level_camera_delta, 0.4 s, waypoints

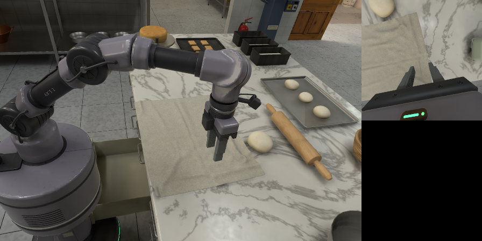R 144 505 462, 5 100 0, 29 -2 -96, 44. Camera 1533, 6 65 76, 100 -9 0

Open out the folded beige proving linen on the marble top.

R519633492501505506480
